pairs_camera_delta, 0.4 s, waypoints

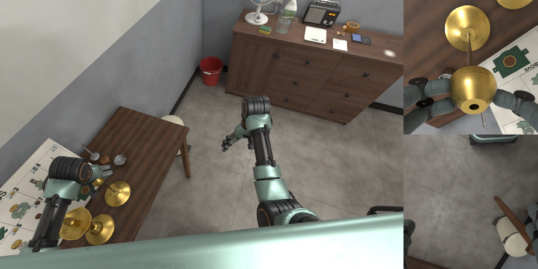R 165 44 773, 0 54 84, -100 8 -5, 126, tips 0 -75 146, 12 74 147, -12 74 147. L -401 167 723, -20 30 93, -89 35 -30, 39, tips 0 31 131, 12 -27 130, -12 -23 132. Base. Camera 1693, 0 -54 -84

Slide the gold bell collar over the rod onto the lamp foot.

R: position x=+1 y=+1 z=-1 rotation rx=+0.1 ry=-0.1 rz=+0.0 | L: position x=+1 y=+27 z=+44 rotation rx=+2.2 ry=-1.1 rz=+0.8 grip=-31 thumb thumb_x=+0 thumb_y=-17 thumb_z=-9 index index_x=+0 index_y=+12 index_z=-5 middle middle_x=+0 middle_y=+16 middle_z=-7 | base forward=+0 left=+0 turn_left=+0.0
